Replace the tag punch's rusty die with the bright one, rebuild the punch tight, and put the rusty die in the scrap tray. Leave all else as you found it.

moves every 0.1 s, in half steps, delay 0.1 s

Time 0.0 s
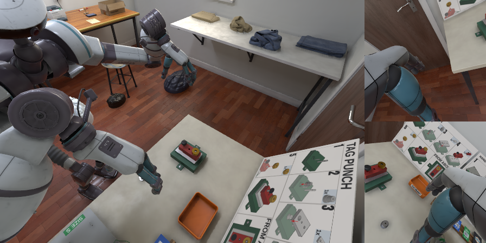C547 R466609300500600500595500468119t521487652i530630654m506630654e376616236 L494616427500600500405500532119t521513652i530370654m506370654e451638519

hold
R500496500 L500498500
R500490500e495484497 L500490500e499486503
R500478500e491468497 L500478500e495474506
R498468501e489456497 L498468501e494464506
R498462501e489452497 L498462501e494458506
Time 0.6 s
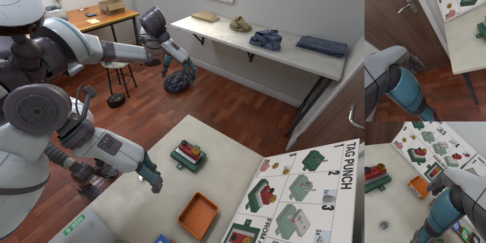C547 R466605300500600500595500469119t521487652i530630654m506630654e375612236 L494613427500600500405500532119t521513652i530370654m506370654e451635519

R500454500e491446499 L500454500e495452504
R500446500e494440500 L500446500499500498500e499446503
R500442500499500498500e496442499 L500442500e502446499
R500448500e494448500 L500448500e502452499
R500454500e494452502 L500454500e499456498
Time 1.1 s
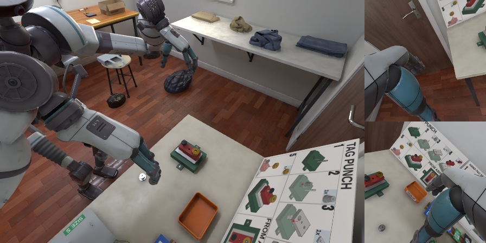C547 R466592300501600499595499468119t521487652i530630654m506630654e374598236 L494599427501600500405501532119t521513652i530370654m506370654e450622520

R500458500e494454502 L500458500e496456501
R500458500e494454500 L500458500e495456504
R500458500e494454500 L500458500e496456501
R499458498e494454500 L500458500e496456501
R500458500e494454500 L500458500e496456501
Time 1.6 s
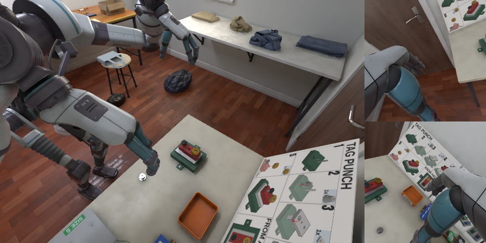C547 R466581301501600499595499469119t521487652i530630654m506630654e372585236 L494588427501600500405501532119t521513652i530370654m506370654e450610520

R500458500e492454500 L500460500e494458502
R500454500e492450502 L500456500e494454502
R500452500e492448500 L500452500e494450502
R498452501e492448502 L500450500e494450502
R498452501e490446501 L500452500e492450502
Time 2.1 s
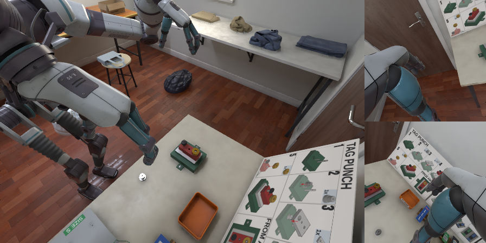C547 R466569300501600499595499469119t521487652i530630654m506630654e371572237 L494576427501600500405501532119t521513652i530370654m506370654e449598520

R500448500499500498500e490444501 L500448500499500498500e492448502
R500454500e488446502 L498454501e489450505
R500456500e489448504 L498456501e489450504
R500454500e487446504 L500454500e489450504
R500452500e485444505 L500454500e487448504
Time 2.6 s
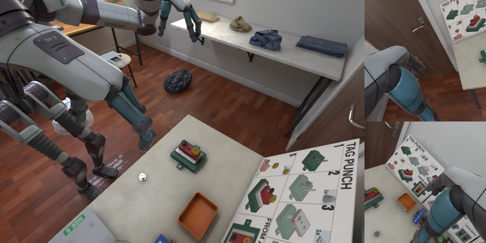C547 R466556300501600499595498469119t521487652i530630654m506630654e368558237 L494564427502600500405502532119t521513652i530370654m506370654e447585521

R498458501e483444505 L500458500e485448505
R498460501e483444505 L500458500e482450503
R500462500e481444506 L500460500e480450504
R502468499e480448508 L500470500e477454505
R502482499501500502500e478458509 L500482500501500502500e475462506
